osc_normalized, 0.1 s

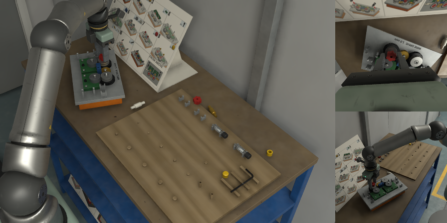R 524 445 97, 0 -1 -100, 2 -100 1, 35. Base. Camera -39 -680 1040, 43 56 -71, 80 -60 0

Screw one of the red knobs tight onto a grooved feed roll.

[0.002, -0.001, 0.002, 0.007, 0.007, 0.359, 0.36, 0.000, 0.000, 0.000]
